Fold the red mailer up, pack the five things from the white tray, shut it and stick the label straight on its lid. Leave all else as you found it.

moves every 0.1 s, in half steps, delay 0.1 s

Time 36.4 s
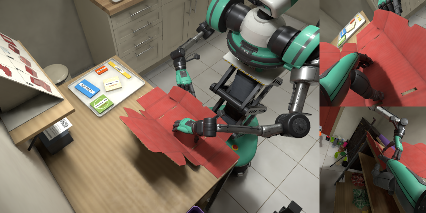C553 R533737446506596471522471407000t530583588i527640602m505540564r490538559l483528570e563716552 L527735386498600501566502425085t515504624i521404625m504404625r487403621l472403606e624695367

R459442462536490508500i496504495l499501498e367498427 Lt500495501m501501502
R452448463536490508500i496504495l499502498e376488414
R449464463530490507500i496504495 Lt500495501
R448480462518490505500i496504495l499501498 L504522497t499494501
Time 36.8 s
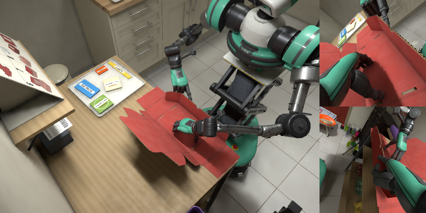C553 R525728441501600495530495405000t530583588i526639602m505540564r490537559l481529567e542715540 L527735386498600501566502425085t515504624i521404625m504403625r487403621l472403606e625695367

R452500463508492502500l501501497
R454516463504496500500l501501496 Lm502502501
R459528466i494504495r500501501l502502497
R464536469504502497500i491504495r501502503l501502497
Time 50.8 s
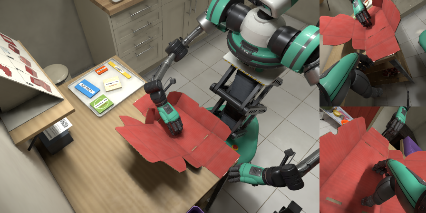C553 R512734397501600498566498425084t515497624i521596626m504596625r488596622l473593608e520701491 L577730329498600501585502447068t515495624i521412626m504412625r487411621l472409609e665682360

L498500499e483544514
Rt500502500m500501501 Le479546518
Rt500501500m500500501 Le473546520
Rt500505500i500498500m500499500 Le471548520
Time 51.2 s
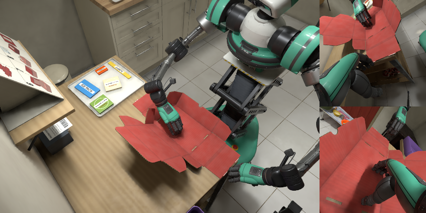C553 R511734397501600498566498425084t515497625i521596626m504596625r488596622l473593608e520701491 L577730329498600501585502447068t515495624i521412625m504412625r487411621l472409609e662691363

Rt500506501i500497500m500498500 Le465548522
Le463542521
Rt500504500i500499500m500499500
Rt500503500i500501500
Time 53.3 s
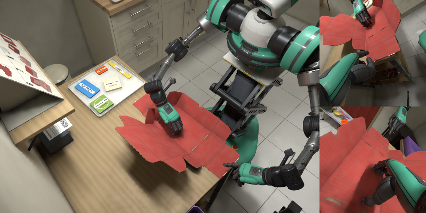C553 R511734398501600498566498425083t515497624i521594626m504596625r488596622l473594607e520701491 L577730329498600501585502447000t531417589i525369610m505456608r489456606l476451610e655701368

Rt500502500 L453520474i500495496m500507492r501508492l506502498
L420534459t504500499m501507491r501507492l506503498
L405538457t504500499i501496496m501506491r501507491l506503498
L404536475500500500500t504501499i501496496m500506491r501506491l506503498
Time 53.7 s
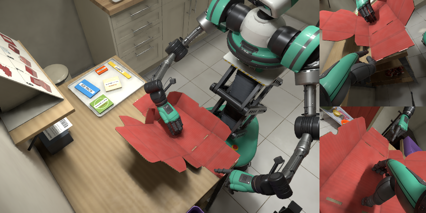C553 R512734397501600498566498425084t515497624i521595626m504596625r488596622l473594607e520701491 L565735324498600501585502447000t535416586i525365607m505465597r490466596l477457608e644699366

L411530517t497501501i501496496m500505491r501505491l504502498
L436516554498496499500t494500501m500504491r501505491
L491488566496488498500t494500501i500496496m500502493r501504491
L533466566496480495500i500496495m500501494r500503491l503502498
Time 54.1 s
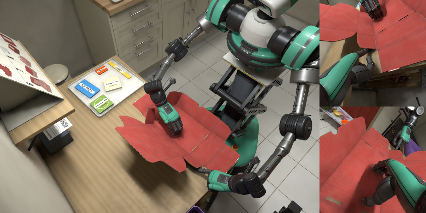C553 R511734397501600498567498425084t515497624i521595626m504596625r488596622l473594607e520701491 L549739330499600501586501448000t532417587i526363604m505472585r491473584l478460606e629698367

L537460566498476495500m500500495r500501493l503502498
L520462568498476495500i502496496m500499496r500500495l503502498
L501468569498476495500i503496496m500498497r500499496l503502498
L490474569500474496500i503496496m500498497r500499496l503502498e512520520
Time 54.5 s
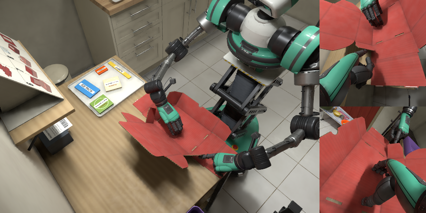C553 R512734397501600498566498425084t515497624i521595626m504596625r488596622l473594607e520701491 L556730346504600498595496468000t530417587i526360602m505471578r492474575l479463604e646706372

L478484570501474494500i503496496m500498497r500499496l503502498
L469492565499474493500m500498496r500499496l503501498
L461502559499474493500i501496495r500498497l503500499
L462506545500478496500i499496495m500498497r500498497l503500499
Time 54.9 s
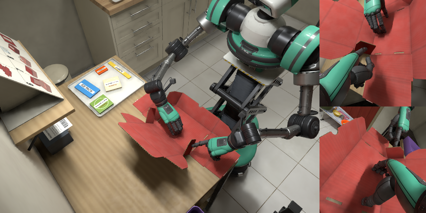C553 R512734397501600498566498425084t515497624i521595626m504596625r488596622l473594607e520701491 L551728360509600499599491488000t530417587i528357598m505468574r492473570l481466601e644710376

L478500524501486498500i498497495m500498497r500498497l503500498
L504492500501492498500i497497495m500498497r500498497l502499499
L532484474m500498497r499498497l502499499
L554484454500502500500i499500500m500498497r499498497l502500498
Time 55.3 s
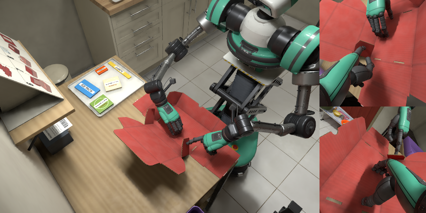C553 R511734398501600498566498425084t515497624i521595626m504596625r488596622l473594607e520701491 L550726362510600500599490495000t530417587i525354593m505466570r491470566l482467599e642711377

L566494442500506500500i501503504m500498497r500498497
L574506444502512501500i502503504m500497497r500498497l502500498
L581518464503524504500r500497498l502500498
L587524483502534505500m500497498r500497498l502500498e574498515
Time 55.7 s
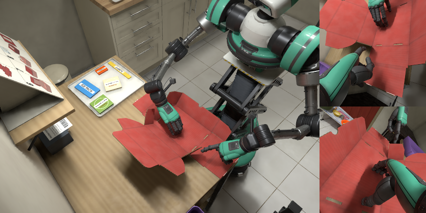C553 R511734397501600498566498425084t515497624i521595626m504596625r488596622l473594607e520701491 L568727350508600500599492485000t530417587i526357596m505462566r491467562l484468595e658708375

L587526495502538505500m500498498r500497498l502500498e568498521
L581528506504540505500r499497498l502500498
L571532520504540505500m500499499r499498498l502500498
L562538532503538504500l501500498
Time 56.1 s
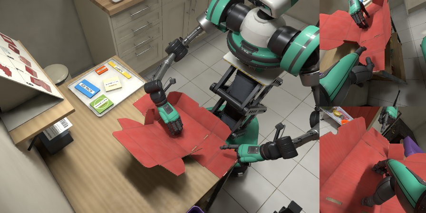C553 R511734397501600498566498425084t515497624i521595626m504596625r488596622l473594607e520701491 L584732350503600500592497461000t530417587i527357597m505460564r490463560l485469593e669707378

L556538540502538505500l501500498
L546534537504534505500l501500498
L524520522504520502500l501500497
L505508507
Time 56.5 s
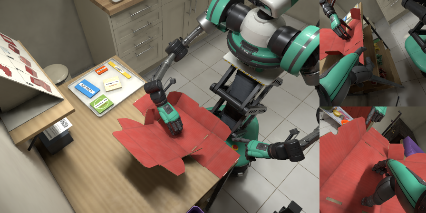C553 R512734398501600498566498425084t515497624i521595626m504596625r488596622l473594607e520701491 L595739358498600501579502439000t530417587i527357597m505460564r490463559l486470590e679707385

Ll501500497
Ll501501497
Ll501501497
Ll501501497
L490502506l501500497
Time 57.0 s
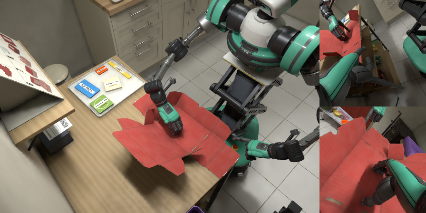C553 R512734397501600498566498425084t515497624i521595626m504596625r488596622l473594607e520701491 L595740358499600501578502438000t530417587i527357597m505460564r490463558l487471586e680707385

L461506529l501500497
L436502538l501500497
L437480507497502496500l501500496
L444458477496502495500
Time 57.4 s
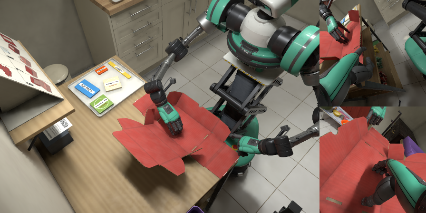C553 R512734398501600498566498425084t515497624i521595626m504596625r488596622l473594607e520701491 L585738363500600500578500437000t530417587i527357597m505460564r490462558l487471583e673709382

L447456476497502496500i499500501l501501496
L445462493497502496500i499501502l502501496
L443470508496502495500i498500501e440502481
L446478520496502495500i497498498l502500496
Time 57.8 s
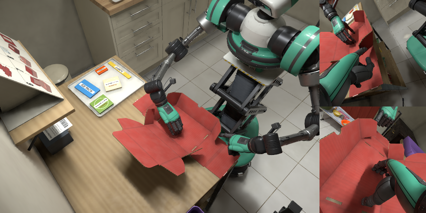C553 R512734397501600498566498425084t515497624i521595626m504596625r488596622l473594607e520701491 L575731360503600498576496436000t530417587i527359600m505460564r490462557l486471581e663707375

L451488532497502496500i497496495
L455496541497502496500l502500496
L464506549497502496500i500496495l502500496
L477510542497502496500i503496495l502500496
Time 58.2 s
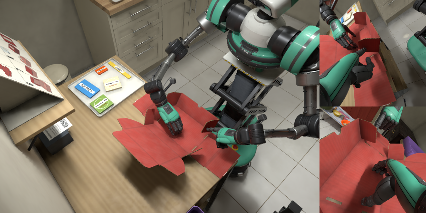C553 R511734397501600498566498425084t515497624i521595626m504596625r488596622l473594607e520701491 L564729370507600495575491434000t530417587i524357598m505460564r490462557l485471579e651709374

L492502514496502498500i505497495l502500496
L510492482i507497495l502500496
L529486454i506497495l502500496
L548488442502498501500i504497495l502500496
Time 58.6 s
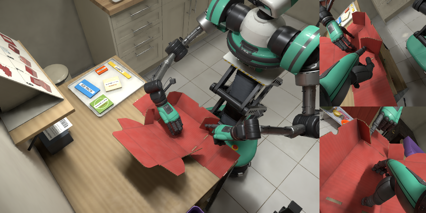C553 R511734397501600498566498425084t515497624i521595626m504596625r488596622l473594607e520701491 L566728367508599493574489434000t530417587i531354594m505460564r490462557l484472577e652708373

L562500449503494504500i499497495l502500496
L570516468503488506500i496498498l502500496
L570530493507480513500i496499499r500500501l502500496e591512547
L567536511509472516500i498500500l501500496e593522571
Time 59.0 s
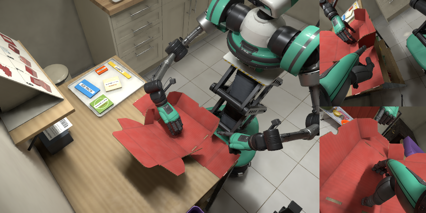C553 R511734397501600498566498425084t515497624i521595626m504596625r488596622l473594607e520701491 L580730360502600497581497441000t530417587i528352591m505460564r490462558l484472573e668707378

L562536511508468518500i499502503
L558532502508468518500i499503503l500499497
L556532498509470516500i499502503l500499497
L552530496509470516500i500502502l500499497
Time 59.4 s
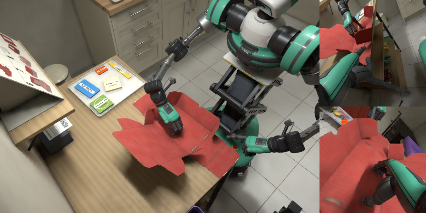C553 R512734398501600498566498425084t515497624i521595626m504596625r488596622l473594607e520701491 L592737361489599502591511460000t530417587i527355595m505460564r490462559l483472570e681711392

L546528495509472516500l501499497
L534522496508478511500i500501501l501499497
L517512498l500499497
L503504499500498500500l500499497
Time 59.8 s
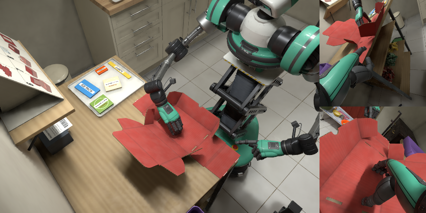C553 R512734398501600498566498425084t515497624i521595626m504596625r488596622l473594607e520701491 L601742361478597505595522479000t530417587i527356596m505460564r490462559l482471566e688714409

L498502499500500500500l500499497
L498500499l501498497
Ll500498497
R502514505 L499500497 B501498503
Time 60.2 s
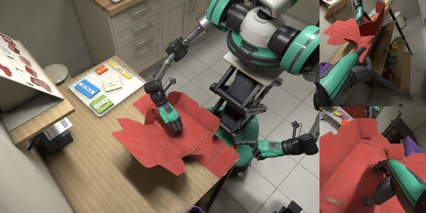C553 R511734397501600498566498425084t515497624i521595626m504596625r488596622l473594607e520701491 L601742361478597505595523479000t530417587i527356597m505460564r490462559l482469563e688714410

R504514509501502498500 L500500496500502500500l500498497 B503495506
R506514510501504498500 L500500496500504500500 B505492509
R507514513503504499500 L500500496500506500500l500498497 B506490511
R506514513501504498500 L500500496501506498500 B506489513
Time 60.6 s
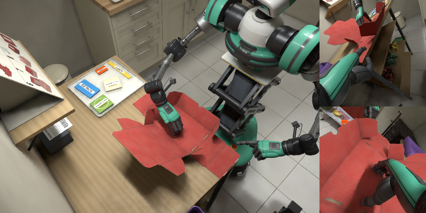C553 R512734397501600498567498425084t515496624i521595626m504595625r488596622l473594607e518702492 L601742361478597505595523479000t530417587i527356597m505460564r490462559l481467560e687714411

R506514513501504498500 L501500494501504498500l500498498 B506489513
R507514511500504500500 L501500494500504500500l500498498 B505491511
R504514509501504498500 Ll500498498 B504493508
R503514507 L500500496500502500500l500498498 B503495505
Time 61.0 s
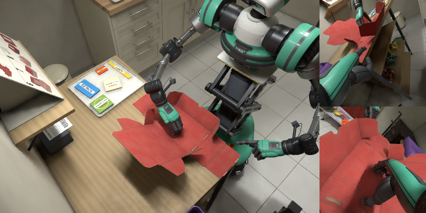C553 R512734398501600498567498426084t516497624i521595626m504596625r488596622l473594607e512704493 L601742361478597505595523479000t530417587i527356597m505460564r490462559l480464557e684713414

Ll500498498
hold
Ll500499499
hold
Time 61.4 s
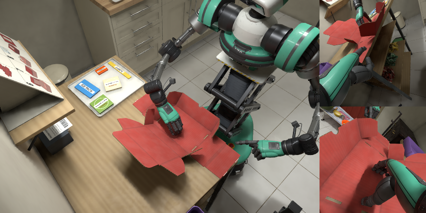C553 R512734398501600498567498426084t516497624i521595626m504596625r488596622l473594607e511704493 L601742361478597505595523479000t530417587i527356597m505460564r490462559l479463555e684713414

hold
R498508499500500500500
R498512499
R498514499
hold
Rt499502501
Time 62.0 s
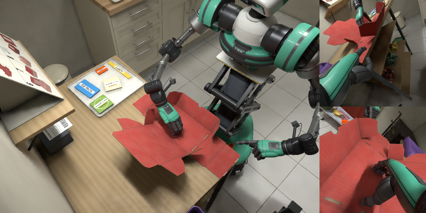C553 R512734397501600498567498426084t516496624i521595626m505595625r488596622l473594607e511704493 L601742361478597505595523479000t530417587i527356597m505460564r490462559l479462554e684713414

hold
L498506499500498500500
L507528500501492503500
Rt499504500 L512552500500484507500
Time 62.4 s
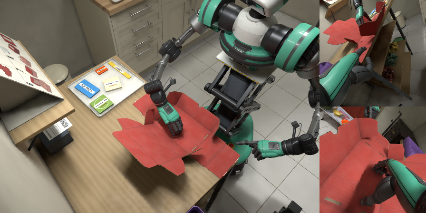C553 R512734397501600498567498426084t516496625i521595626m505594625r488596622l473594607e511704493 L601743361478597505595523480000t530417587i527356597m505460564r490462559l479462554e684713414

Rt499506500i500499500 L503560499501478510500
L489554495501478510500
Rt499505501 L467534489499478509500
Rt499504501 L454506487500480507500
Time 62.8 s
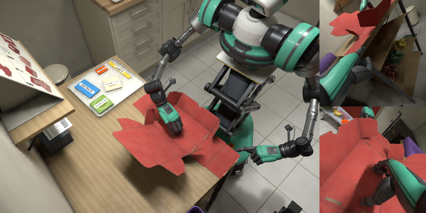C553 R512734397501600498567498426084t516496624i521594626m505595625r488596622l473594607e511704493 L601755360470596502595530495000t530417587i527356597m505460564r490462559l479462554e682717424

Ri500501500 L467464489500492500500
Rt499503500 L484430492499504494500
L487414494499516490500
L480412494500526488500i499500499
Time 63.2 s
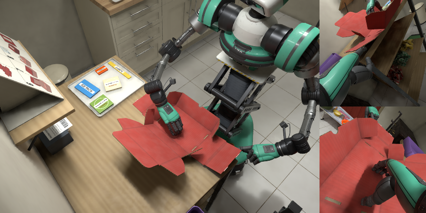C553 R512734397500600498567498426084t516496624i521595626m505595625r488596622l473594607e511704493 L595745358471596500596529498000t530417587i527357597m505460564r490462559l479462554e680718422

L469414497500532486500i499499498
Rt499503501 L460420501500532486500i499498496
L446428504498532485500i500496495e461472397
L433434505497532486500i501497497
